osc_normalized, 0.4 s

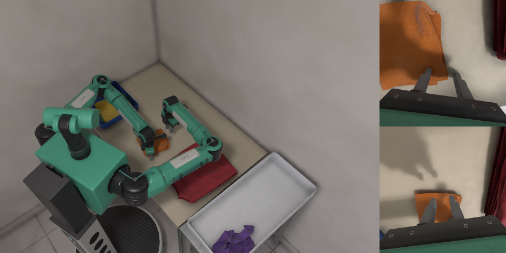R 577 -53 90, -11 4 -99, -31 -95 0, 30. L 411 -30 18, 3 4 -100, -72 -70 -5, 51. Base. Camera -300 -748 1543, 52 33 -79, 53 -85 0

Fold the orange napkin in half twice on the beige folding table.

[0.000, 0.000, 0.000, 0.000, 0.000, 0.000, 0.46, -0.003, -0.003, -0.027, 0.000, 0.000, 0.000, 0.07, 0.000, 0.000, 0.000]
